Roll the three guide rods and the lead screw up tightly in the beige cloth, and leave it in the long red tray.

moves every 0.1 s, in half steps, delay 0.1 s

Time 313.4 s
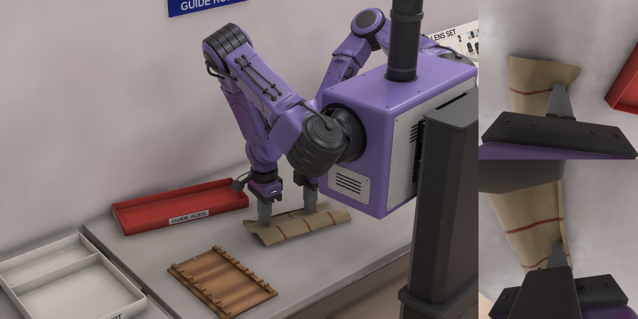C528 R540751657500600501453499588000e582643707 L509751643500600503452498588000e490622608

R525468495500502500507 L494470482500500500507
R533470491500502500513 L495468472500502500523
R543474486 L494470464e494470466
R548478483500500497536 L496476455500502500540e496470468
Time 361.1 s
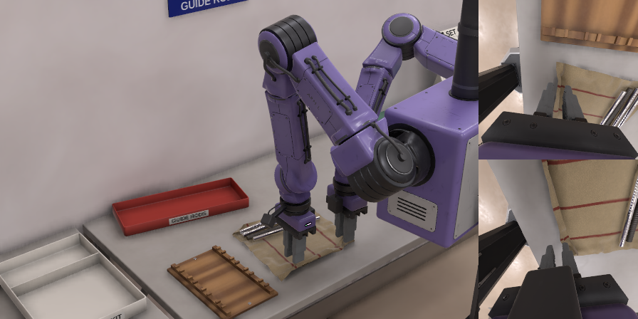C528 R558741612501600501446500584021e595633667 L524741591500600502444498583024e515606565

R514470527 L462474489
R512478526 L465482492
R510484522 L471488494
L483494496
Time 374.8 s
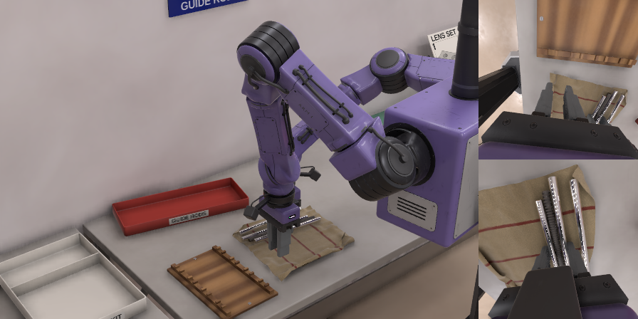C528 R521752635501600500450500586036e588655662 L516736589500600502444498583024e509605554

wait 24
R501498498
R501496498
R503494497
R502492494
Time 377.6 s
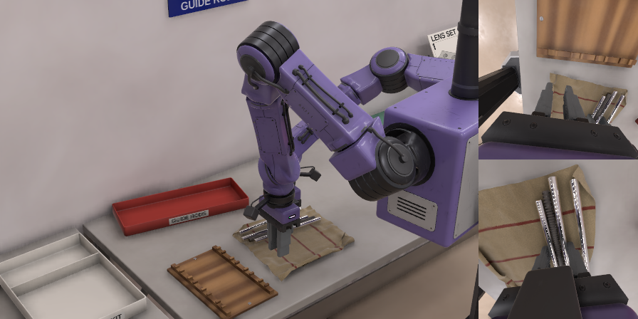C528 R521752635501600500450500586036e588655662 L516736589500600502444499583024e509605554

R505492491
R503492490502498501500
R505494488
R505496488
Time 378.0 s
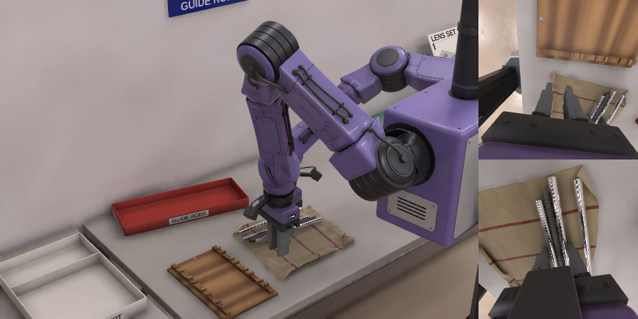C528 R521752633501600501449500586036e588654662 L516736589500600502444499583024e509605554

R506498490
R505500491
R504502493
R502502494
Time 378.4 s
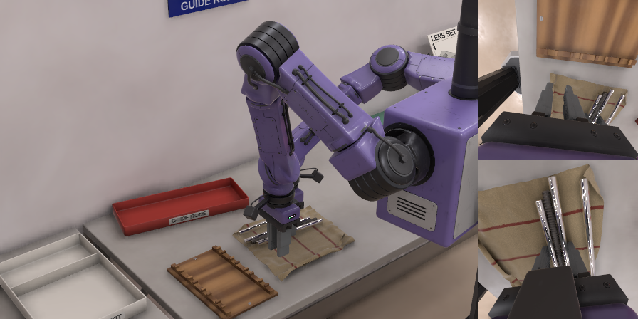C528 R522752632501600501449499586036e587653662 L516736589500600502444499583024e509605554

hold
R503500497
hold
hold
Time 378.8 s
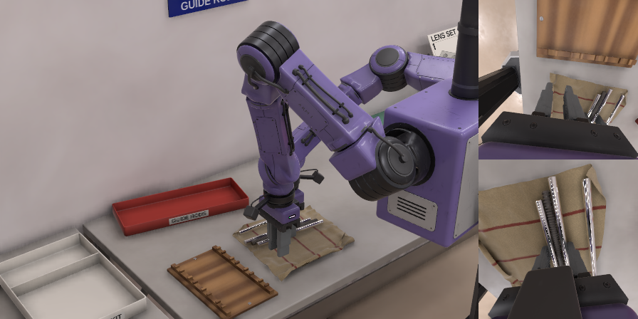C528 R522752631501600501449499586036e587653661 L516736589500600502444498583024e509605554

hold
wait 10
R500498500500500500514
hold
R500498500500500500485
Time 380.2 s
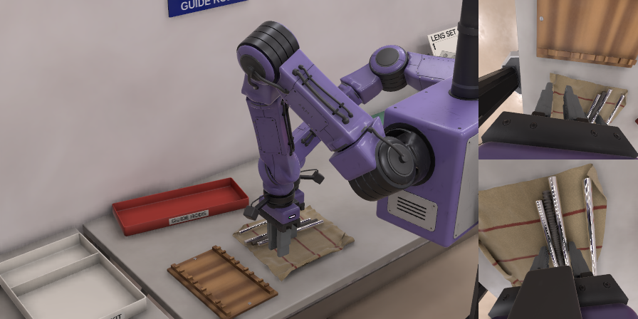C528 R522752631501600501449499586050e587653661 L516736589500600502444498583024e509605554

hold
R500500500500500500507
hold
R501498498
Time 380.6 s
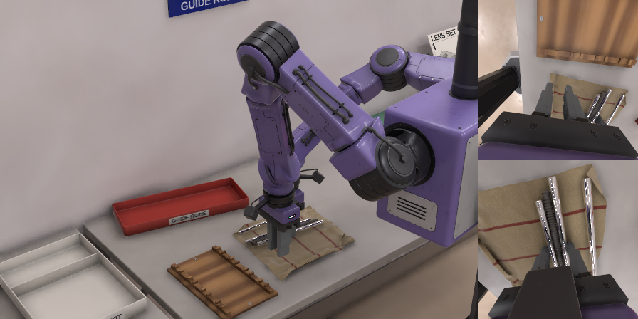C528 R522752631501600501449499586044e587653661 L516736589500600502444498583024e509605554

R501494498
R500490500
R497484503
R496480507
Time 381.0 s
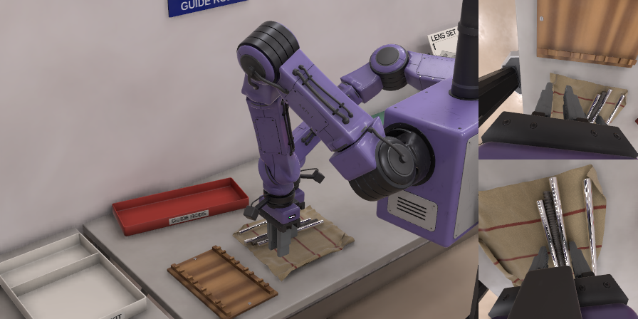C528 R522751631501600501449499586044e587652662 L516736589500600502444498583024e509605554

R493476512
R490476518500500500495e508494509
R486480522500498500500e505500507
R484484528498496499493e503506505
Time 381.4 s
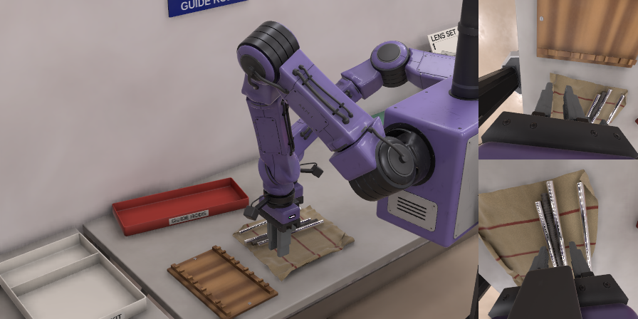C528 R521748633501600501449499586039e588651662 L516736589500600502444498583024e509605554

R480492530500494500500e500514503
R477496533500494500493e500516500
R476504532500494500500
R477508530500494500500
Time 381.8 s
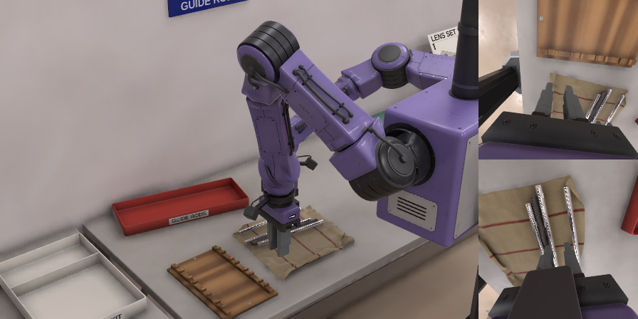C528 R518746638501600501446500584025e588653663 L516736589500600502444498583024e509605553

R480514527500494500500
R484518526
R488522521500496500500
R491524516
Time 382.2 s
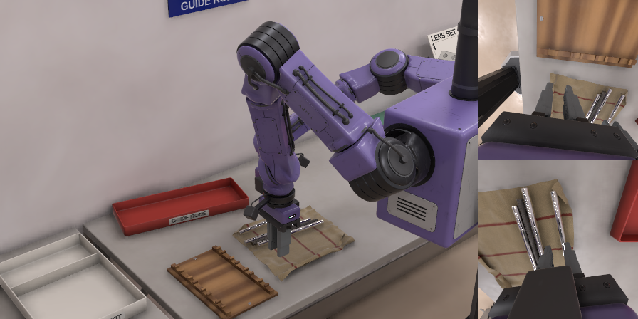C528 R514748643501600501444500583025e587657661 L516736589500600502444498583024e509605553

R495522509 L496500502
R497520503502500501494 L489500507500502500503
R499512502 L483500511
R500508500500500500487 L476500516500502500492
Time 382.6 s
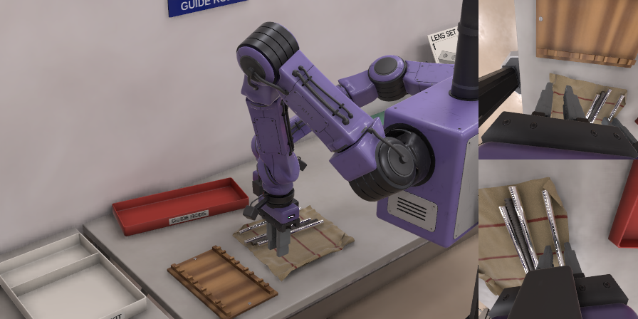C528 R513752645501600501443500582019e587660660 L515736589500600502445498583027e508606553

L469502521
R502502501500500500495 L464502524500500500492
L460504529
L459504533500502500497
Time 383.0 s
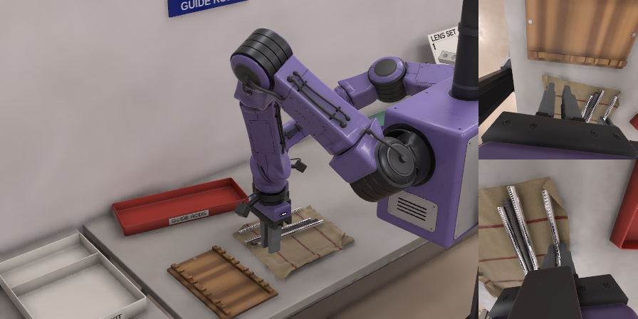C528 R513752644501600501443500582012e587660660 L510736592500600502445499584017e506608551

R502498501 L458508538
R503494500500502500500 L455510541500502500497
R505486497 L457514542
R510480495500504500500 L458516540502502501500
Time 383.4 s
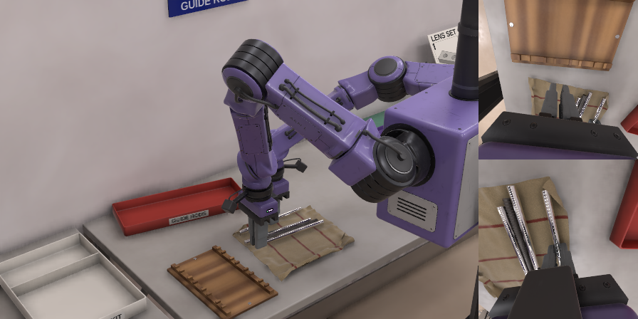C528 R514752645501600501443500582012e587659661 L502738599501600502446499584011e501615552

R516476493500504500500 L462518542
R523476491500506500500 L465518544502502501497
R529478490500506500500e516474524 L470518542
R532482490500506500500 L472518542500502500500
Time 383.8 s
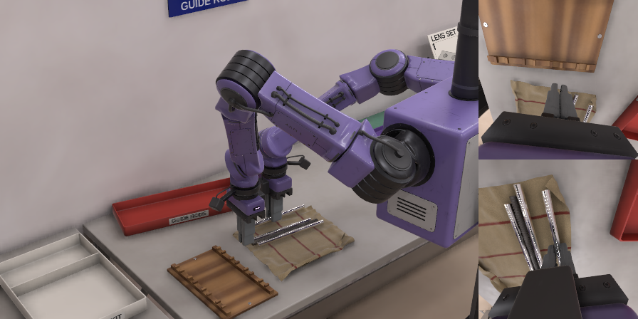C528 R516749643501600501445499584012e588656662 L496741605500600502447499585006e499619554

R532488490 L478520536
R529492490498504499500 L483520536
R526494491498504499500 L488518527
R519494493 L492514522502502501504
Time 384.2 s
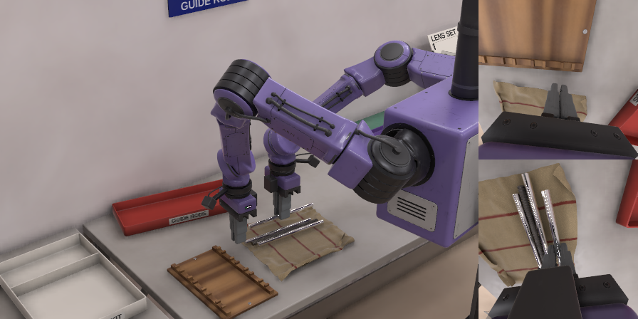C528 R521747642500600501448499585012e591652666 L492744612501600501448499585006e498625558

R514496493500502500500 L496508515502500501504
L499504507502500501497
L500500503500500500500
hold
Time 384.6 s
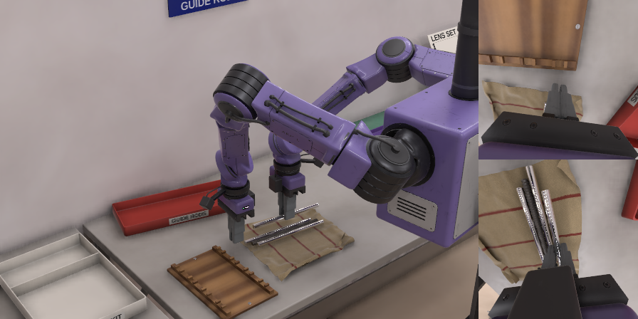C528 R524746641501600501449500586012e592650667 L491746615500600502448498585004e498627561

hold
hold
hold
L500506500
L500514500e496512502
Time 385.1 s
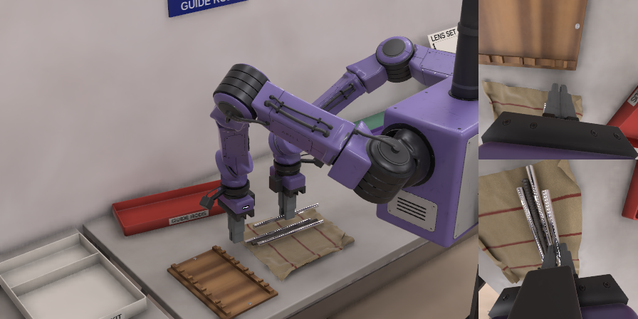C528 R524746641501600501449500586012e592650667 L491746615500600502448499585004e498627561

L502524501e495518506
L503528503e497520510
L507524504e500516513
L509518505
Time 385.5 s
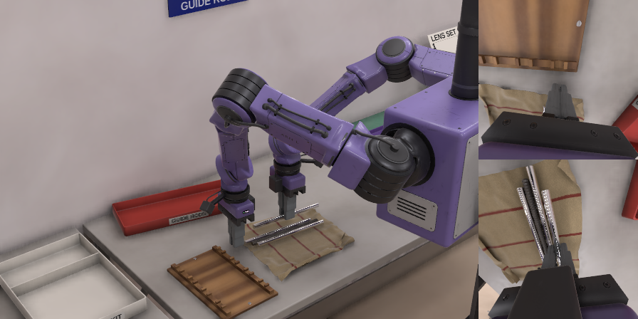C528 R524746641501600501449500586012e592650667 L491750616500600502448499585004e497630562

L509510505
L509504505
L510502506
L513502506
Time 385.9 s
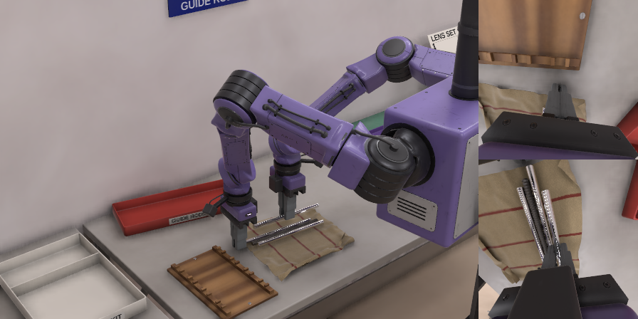C528 R524746641501600501449500586012e592650667 L493752616500600502448499585004e497631563

L514500509
L515500510
L515498510
L515500507
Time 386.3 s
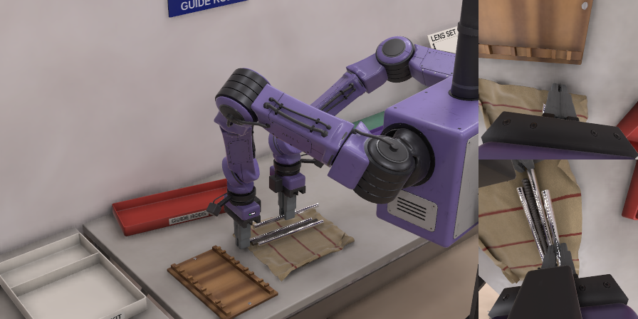C528 R524746641501600501449500586012e592650667 L495752618500600502448499585004e498631565

L513500506
L510498503
L500496500
L491492495500500500505
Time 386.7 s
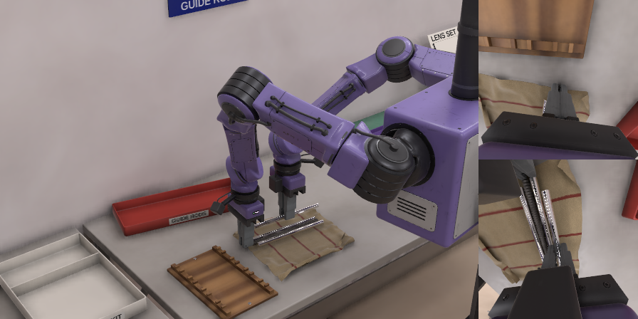C528 R524746641501600501449500586012e592650667 L497752619500600502448499585004e499631567

L481486492
L476480491500500500512
L474474491
L477472493500500500504
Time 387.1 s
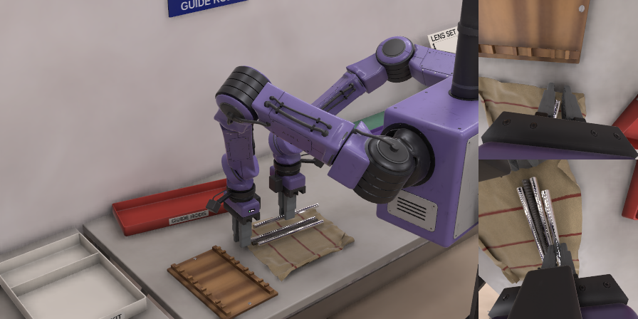C528 R524746641501600501449500586012e592650667 L494749618500600502448499586018e499630565

L480474496
L486478498
L490486499
hold
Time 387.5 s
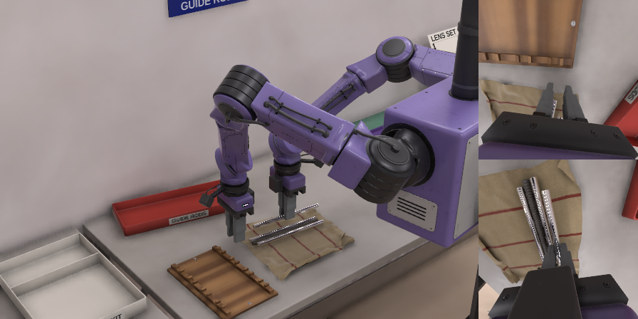C528 R524746641501600501449500586012e592650667 L490745617500600502448499586022e498628561

hold
hold
R500498497
R501498493
R499498486
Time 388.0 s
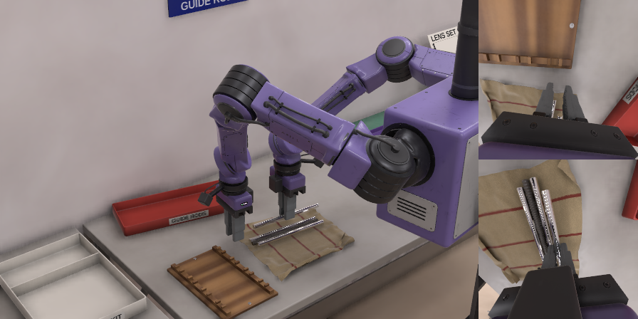C528 R524746640501600501449500586012e592650667 L490745617500600502448499586022e497628561

R497500482
R495502478
R495504475
R498506475
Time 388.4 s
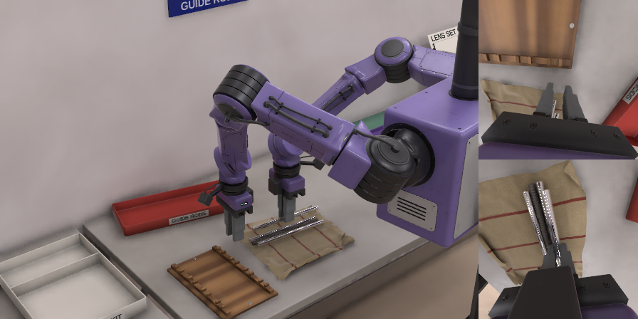C528 R523747637501600501449500586012e590650665 L490745617500600502448499586022e498628561

R499508476
R500510479
R500512484
R499512492e498516499
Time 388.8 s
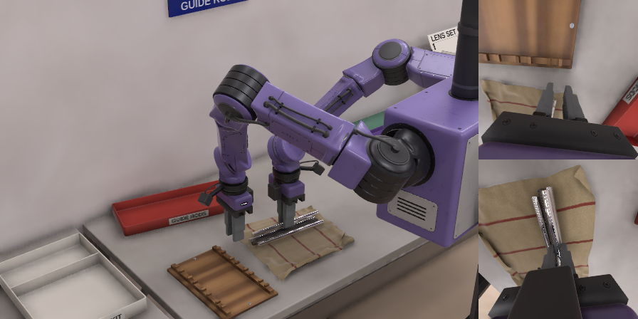C528 R523748634501600501449500586012e589650664 L490745617500600502448499586022e498628561

R500510494500500500506e498512499
R500506497
R498502499500500500514
R500502500
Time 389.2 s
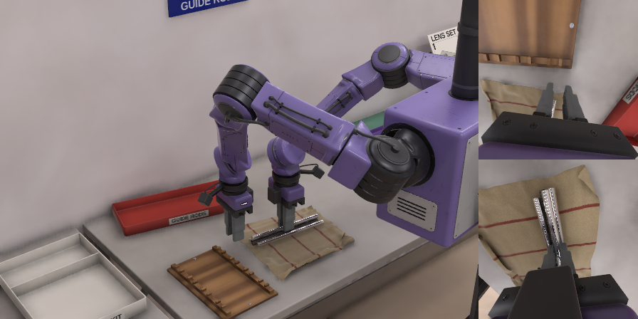C528 R523750633501600501449500586026e588652663 L490745617500600502448499586022e497628561

R500502500500500500488
hold
hold
hold
hold
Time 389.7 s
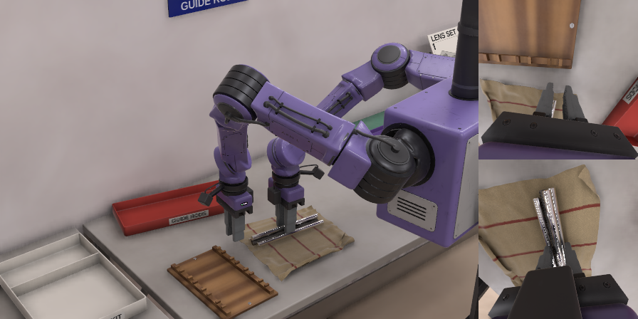C528 R522750633501600501449500586014e588652663 L490745617500600502448499586022e498628561

hold
R500498500500500500503
hold
hold
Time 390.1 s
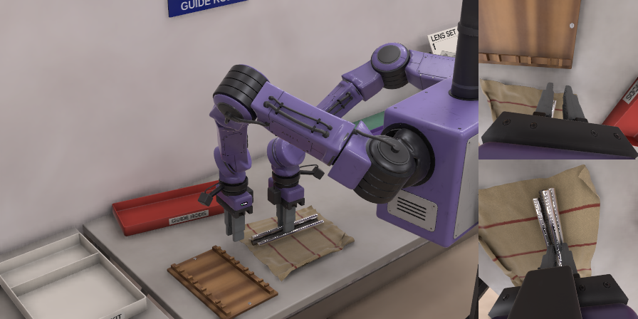C528 R522750633501600501449500586017e588652663 L490745617500600502448499586022e498628561

R503492500
R502484501
R505476507
R507474514 L502498501
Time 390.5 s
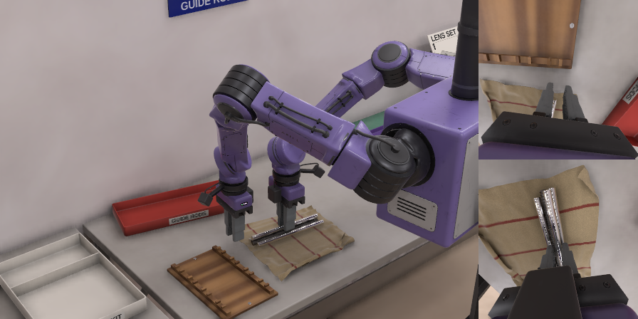C528 R523748633501600501449500586017e589651663 L490745617500600502448499586022e497628561

R512476526500500500504 L499498510
R516480537498500499500 L495496522500500500504
R517486545497502497500 L492494538498500499500
R517494551e527502530 L494494550497502497500
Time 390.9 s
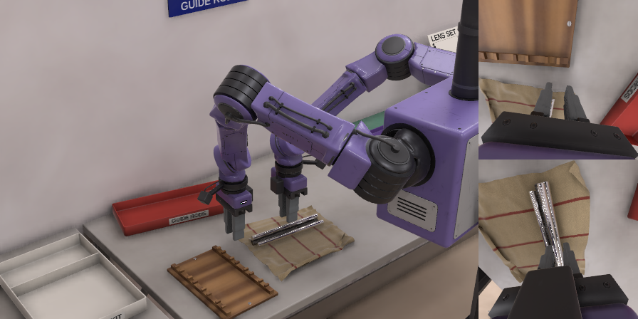C528 R525744637501600501449500586021e591648666 L489744619500600502448499586026e498628561

R516500553497502497500 L500496562497502497500
R514504551497502497503 L509502570496502499500
R514508551494502498500 L518506572496502499500
R513510550 L527510570
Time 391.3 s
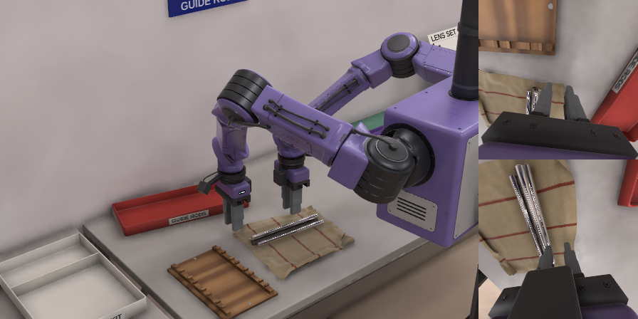C528 R527744646502600499450502587024e595648671 L490744630502600499449502586026e499632567

R509510545496502499500 L533512560497502497500
R504510535497502497500 L536512551
R504510527 L533510538498502499500
R500508521498502499505 L525508529
